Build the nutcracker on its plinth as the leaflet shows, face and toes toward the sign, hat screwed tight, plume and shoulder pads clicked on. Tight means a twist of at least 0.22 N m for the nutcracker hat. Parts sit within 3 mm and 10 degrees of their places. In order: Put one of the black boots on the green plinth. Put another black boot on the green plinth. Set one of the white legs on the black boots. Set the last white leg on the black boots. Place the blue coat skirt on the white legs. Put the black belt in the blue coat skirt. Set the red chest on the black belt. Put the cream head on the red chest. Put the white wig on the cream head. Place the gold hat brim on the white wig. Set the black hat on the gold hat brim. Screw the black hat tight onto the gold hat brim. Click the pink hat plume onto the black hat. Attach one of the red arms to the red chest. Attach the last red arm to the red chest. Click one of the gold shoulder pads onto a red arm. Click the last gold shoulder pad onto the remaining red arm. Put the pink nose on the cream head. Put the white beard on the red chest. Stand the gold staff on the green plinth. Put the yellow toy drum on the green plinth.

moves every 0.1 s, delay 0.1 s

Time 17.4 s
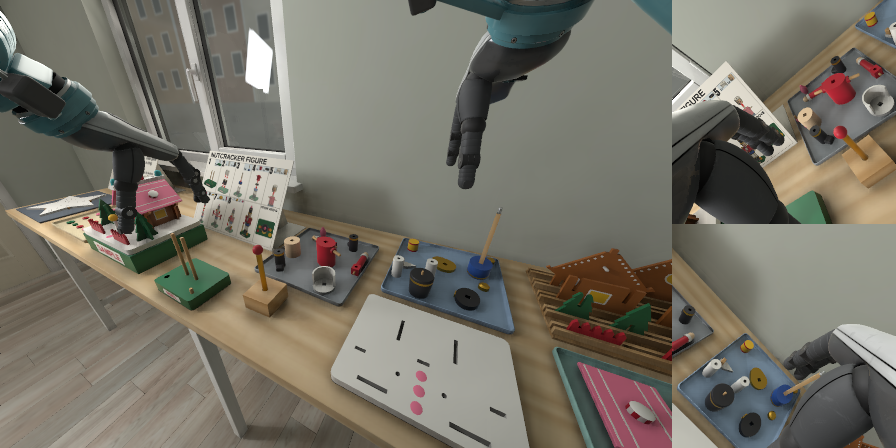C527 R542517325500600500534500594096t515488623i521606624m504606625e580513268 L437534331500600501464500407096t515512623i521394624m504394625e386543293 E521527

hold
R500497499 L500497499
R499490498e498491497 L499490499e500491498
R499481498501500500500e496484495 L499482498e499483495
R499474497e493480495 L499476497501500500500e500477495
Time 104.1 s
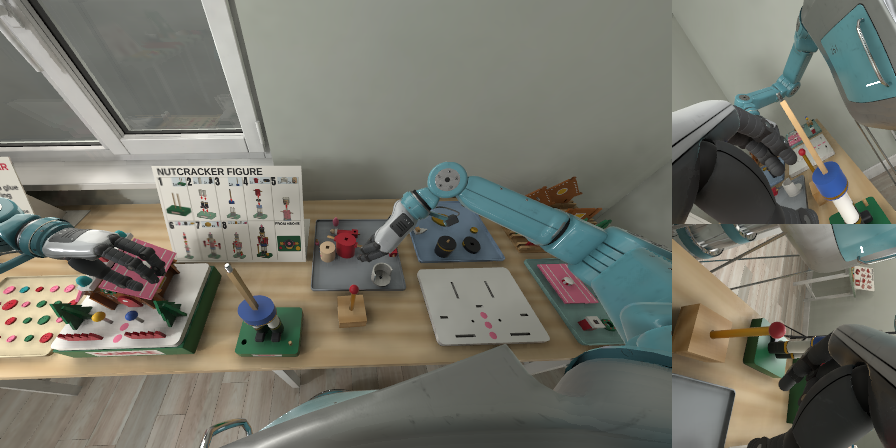C548 R523611333456584533441502419035t515513625i515582626m506544574e610573295 L417591299555582482416554490043t515482624i524424626m507424626e376563239 E484548

R545507525501515501500e522480483
R547508523501515501500
R548509522501516500500
R548511520501516500500
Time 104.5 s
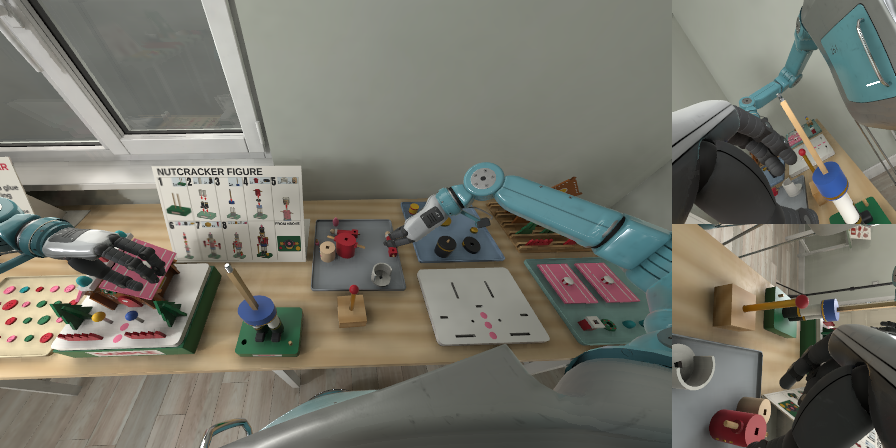C548 R543614344464583543424501435037t515511624i515583626m506544574e620565287 L417591299555582482416554491043t515482624i524424626m507424626e376563239 E484548

R547512519501515500500
R548513517501515500500
R548514516500516500500
R548515513500516501500
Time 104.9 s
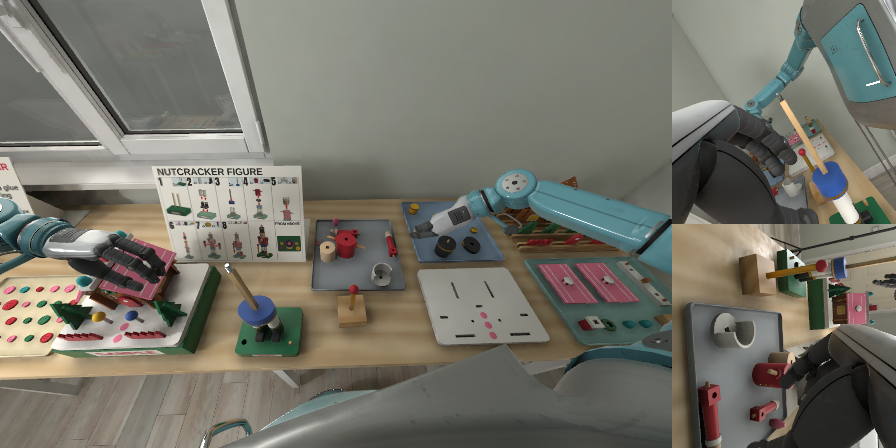C548 R564619353475582551411502454037t515511624i515583626m506544574e625559281 L417592299555582482416554490043t515482624i524424626m507424626e376563239 E484548

R548515512501516501500
R549516511501516500500
R549517510501515500500e502498497
R549517510501515500500e501501498
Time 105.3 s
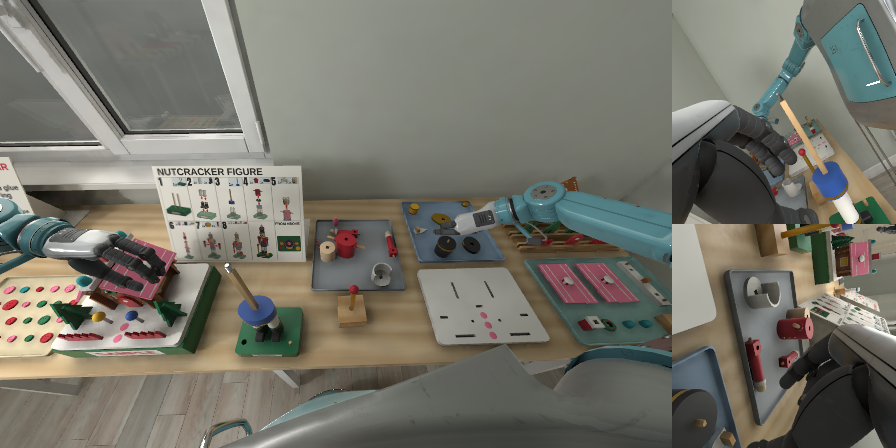C548 R585626359487582556403500476037t515511624i515583626m506544574e628556277 L417592299555582482416554490043t515482624i524424626m507424626e376563239 E484548

R549517510501516500500e499509498
R547520510501516500500e496520497
R543524509500515500500
R529530506500513500500
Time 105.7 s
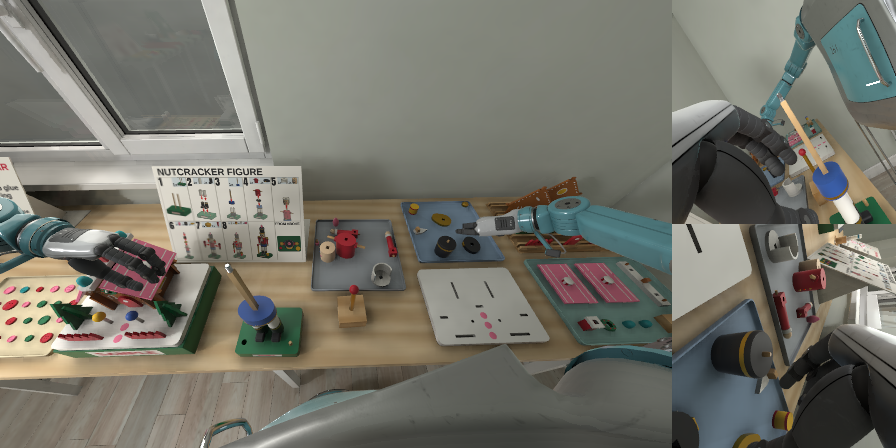C548 R607634364499581559400500499037t515511624i515583626m506544574e627561276 L417592299555582482416554491043t515482624i524424626m507424626e376563239 E484548

R513530503501509500500
R503520501500505499500
R500506501500502499500
R499500500
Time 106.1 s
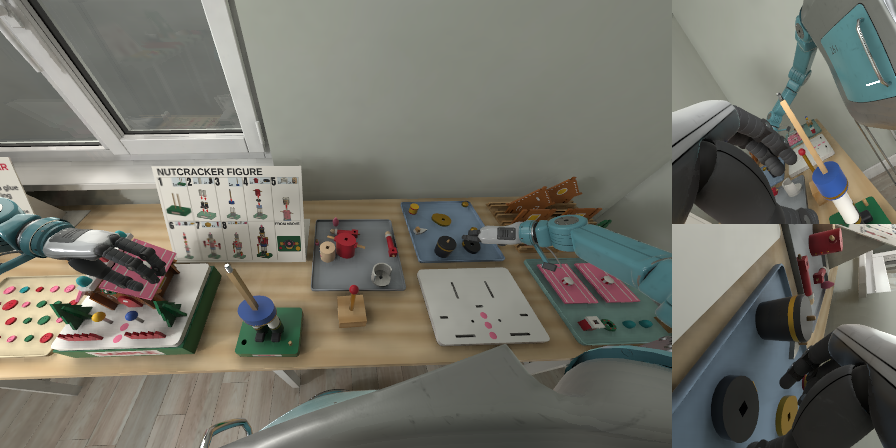C548 R615645365507581558401499512037t515511624i515583626m506544574e623570277 L417592299555582482416554490043t515482624i524424626m507424626e376563239 E484548

hold
hold
R501512500500499501500
R501522500
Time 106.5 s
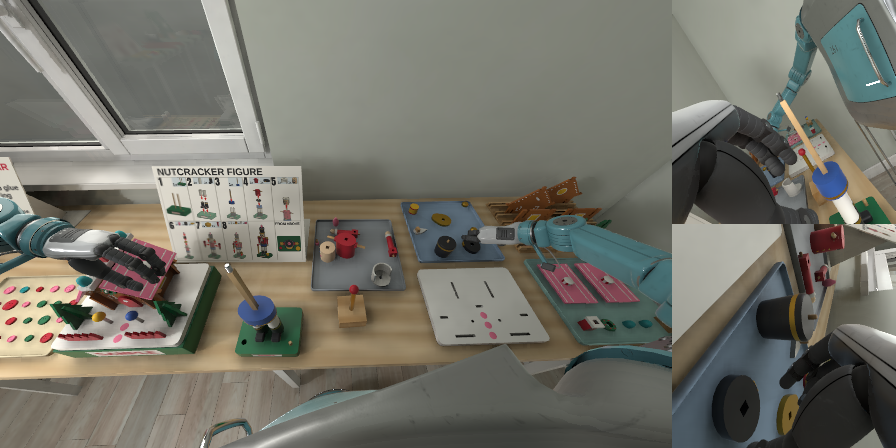C548 R615645365507581558401500513037t515511624i515583626m506544574e623570277 L417592299555582482416554491043t515482624i524424626m507424626e376563239 E484548

R500522500500499501500
R500515500
R499508500
hold
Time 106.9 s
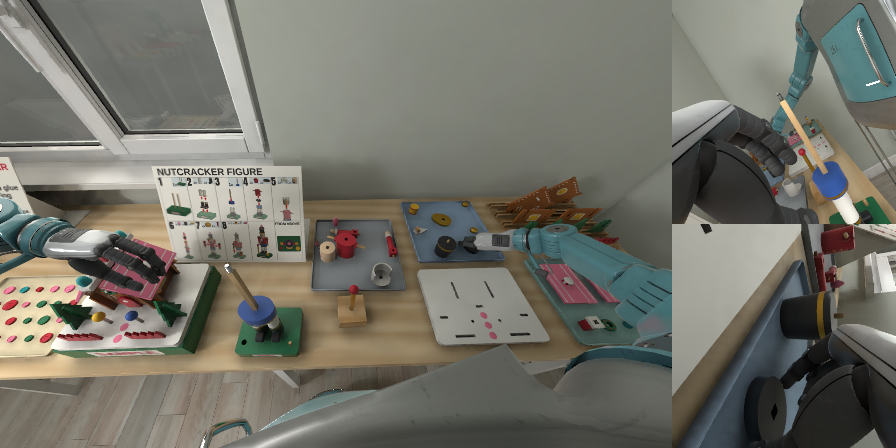C548 R615653365505581559401498511037t514511624i515583626m506544574e618577280 L417592299555582482416554490043t515482624i524424626m507424626e376563239 E484548

hold
Rt502503500i500498500
Rt502506500i500495500
hold
Ri500495500
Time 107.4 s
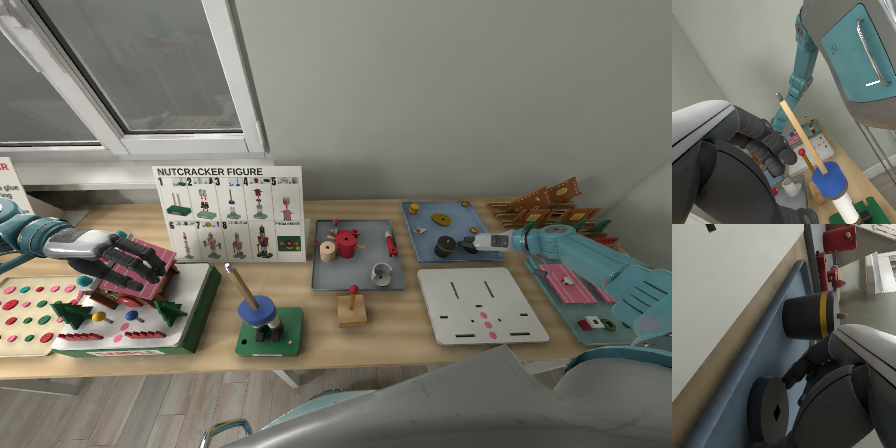C548 R615653365506581559401499511036t513511624i515582626m506544574e618578280 L417592299555582482416554491043t515482624i524424626m507424626e376563239 E484548

Rt502500500i501495500
Rt502505500i501494500m500500499
R500502499t502511499i501489499m500500497
R500501499t503517498i502485497
R500500499m500500497
R500497500t503518497i502484497m500500497
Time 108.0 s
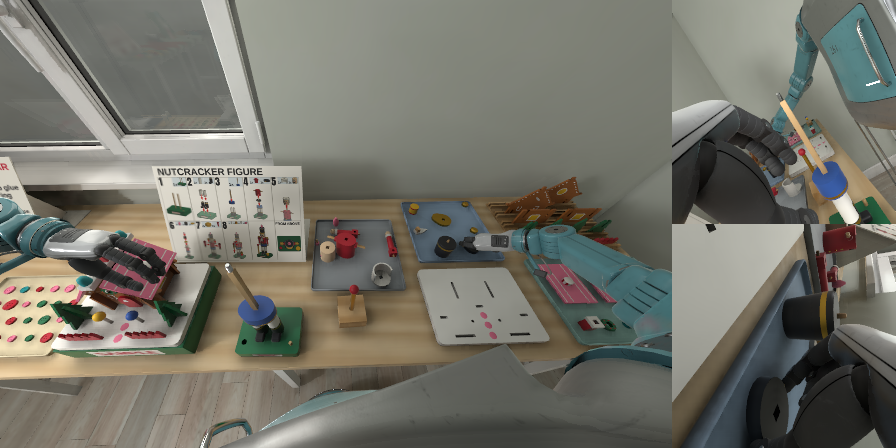C548 R615653365506581559401499511032t513514624i515578626m506544572e618578280 L417592299555582482416554491043t515482624i524424626m507424626e376563239 E484548

R500494500t502518498m500500497
R500490500m500500497
R500488500
R500488500m500500497
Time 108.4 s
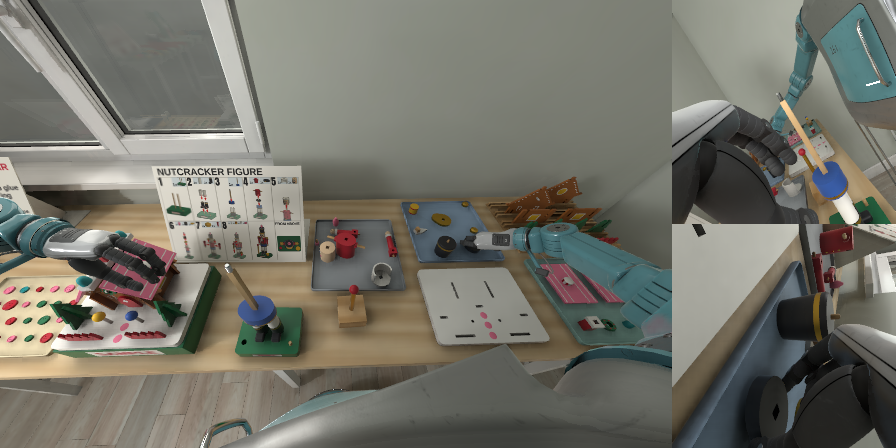C548 R615651365505581559401499511031t515514624i515577625m506544569e619576278 L417592299555582482416554491043t515482624i524424626m507424626e376563239 E484548

R500490500
R500494500m500500497
hold
hold
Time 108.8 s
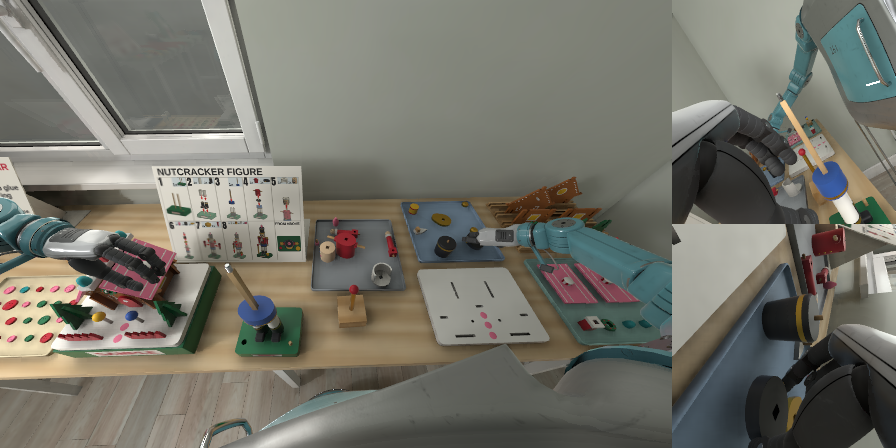C548 R615646365505581558401498511031t515515624i515578625m506544565e622573277 L417592299555582482416554491043t515482624i524424626m507424626e376563239 E484548

Rm500501498
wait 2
R496488497500494500500
R490476494500488500500
R478471487500483500500
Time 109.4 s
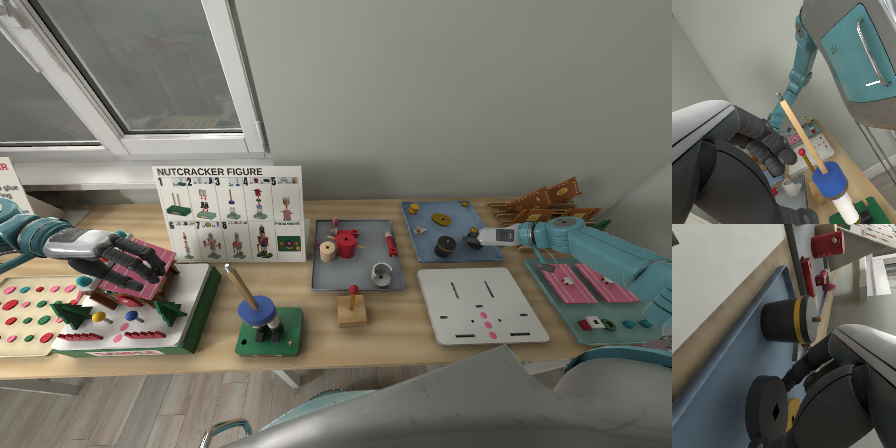C548 R614645365504581559400498508031t515515624i515578625m506545562e622572277 L417592299555582482416554490043t515482624i524424626m507424626e376563239 E484548

R467471481500479501500
R462473477500477501500
R461474476500477500500
R460475476500477500500
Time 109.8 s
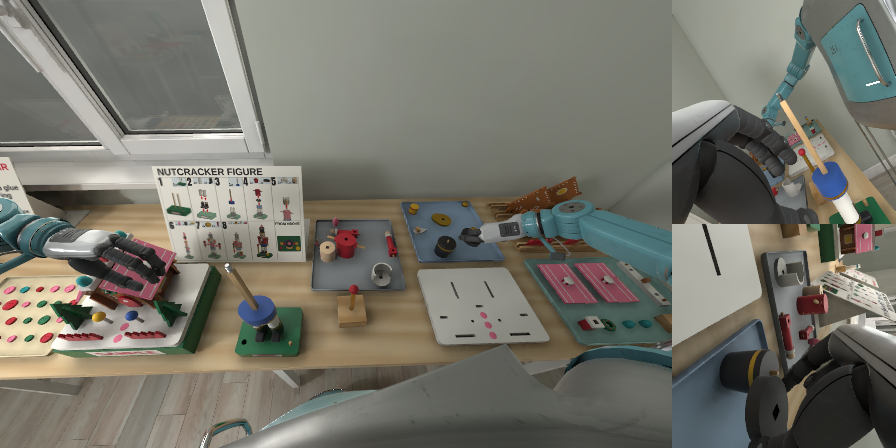C548 R602632357487581558402499480031t515515624i515578625m506545562e627561275 L417592299555582482416554491043t515482624i524424626m507424626e376563239 E484548

R460476477500476501500
R460477477500476501500
R459477478500477501500
R458477478500477501500
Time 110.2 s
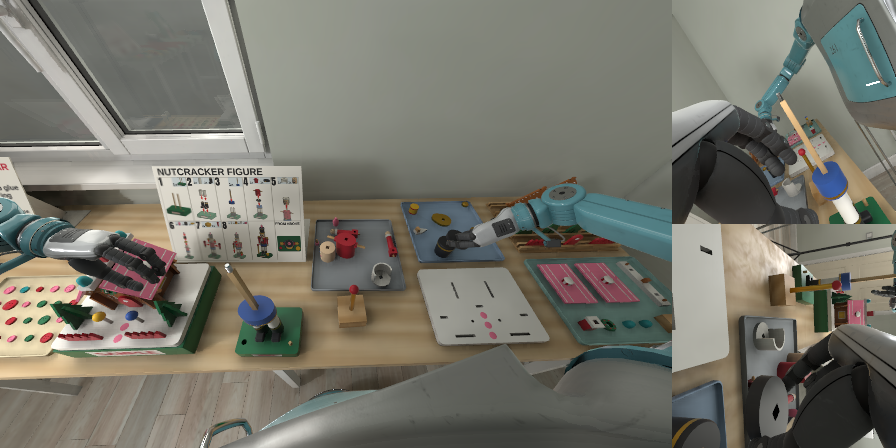C548 R584622347468580550415499448031t515515624i515578625m506545562e629553275 L417592299555582482416554491043t515482624i524424626m507424626e376563239 E484548

R458477479500477501500
R458477480500477500500
R458477481500477500500
R457477481500477500500t500517497
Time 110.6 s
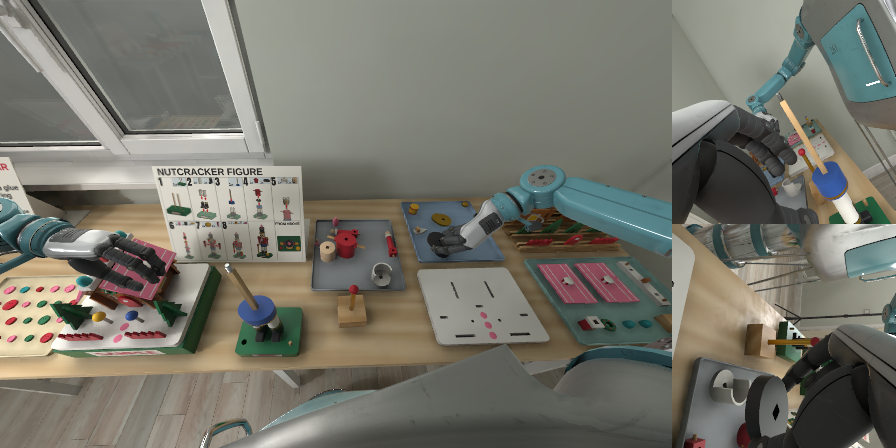C548 R565612337453580537437499422031t515515624i515578625m506545562e628557278 L417592299555582482416554491043t515482624i524424626m507424626e376563239 E484548

R456477482500477501500
R455477483500477501500e475524528
R455477483500477500500e472518532
R455477483500477500500e467515535
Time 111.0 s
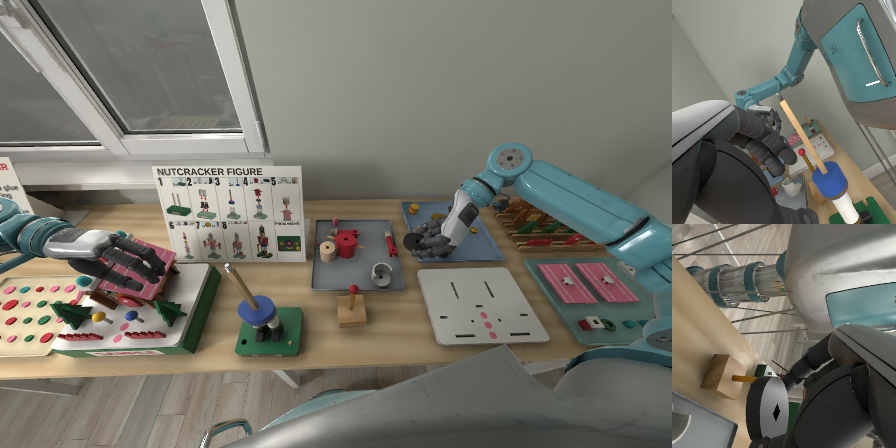C548 R546602328443580519467499406031t514515624i515578625m506545562e619567287 L417591299555582482416554491043t515482624i524424626m507424626e376563239 E484548

R454477482500478500500
R454477483500482501500
R455478484500488501500
R455478483500494500500
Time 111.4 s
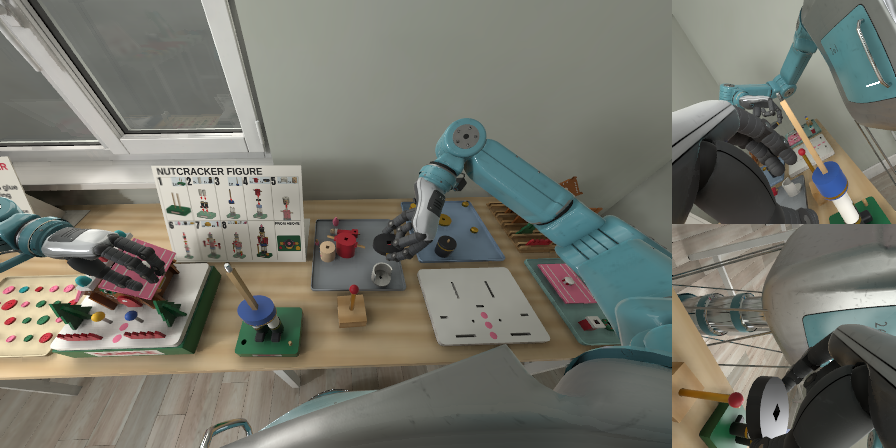C548 R527592319440580501498500400031t514515624i515578625m506545562e603573301 L417591299555582482416554491043t515482624i524424626m507424626e376563239 E484548

R455478483
R454478483
R453478482
R453477482
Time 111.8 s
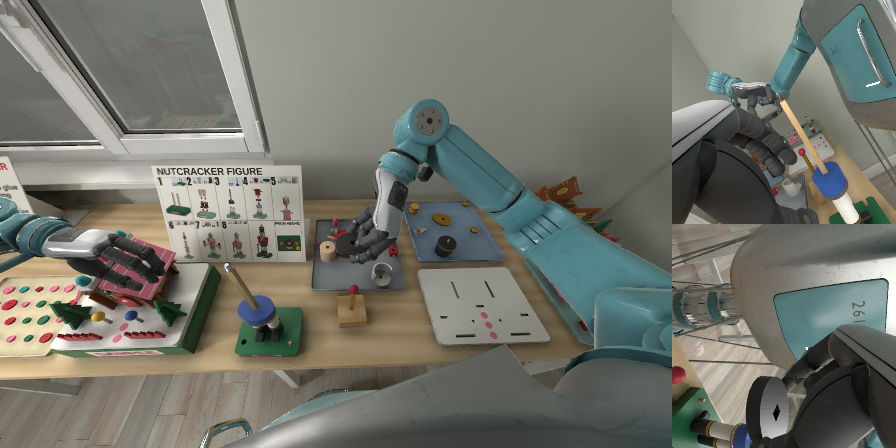C548 R507583312441581498504500400031t514515624i515578625m506545562e587574311 L417591299555582482416554491043t515482624i524424626m507424626e376563239 E484548

R454477482e460491516
R455479484e459488514
R454479484e457487511
R454479483e456486508
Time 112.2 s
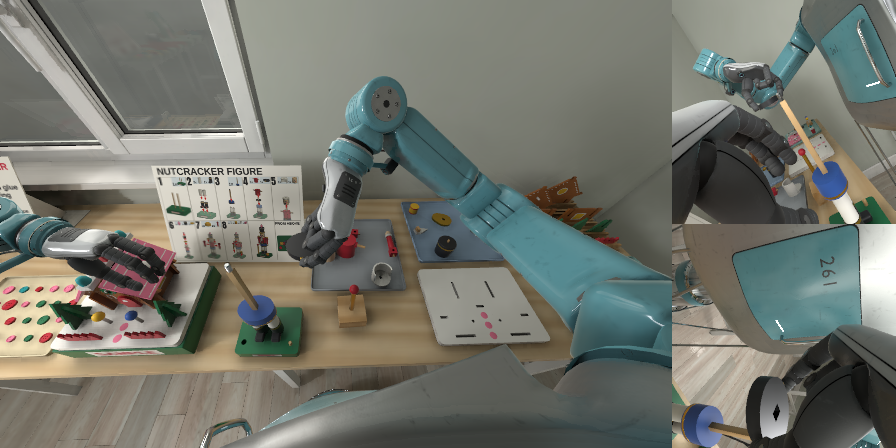C548 R487573304441581498504500400031t514515624i515578625m506545562e569570318 L417591299555582482416554491043t515482624i524424626m507424626e376563239 E484548

R455480483
R456485483
R460491485
R475503491
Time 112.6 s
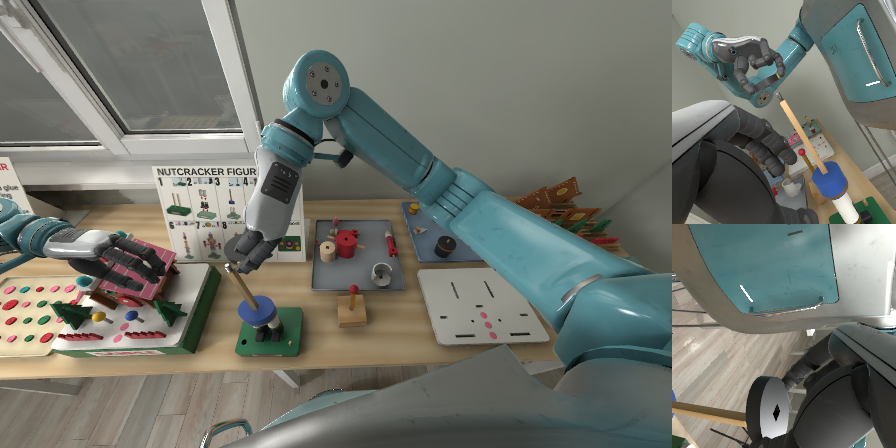C548 R468565297441581498504500400031t514515624i515578625m506545562e550564320 L417592299555582482416554491043t515482624i524424626m507424626e376563239 E484548

R491513496500500501500
R499512499
hold
hold
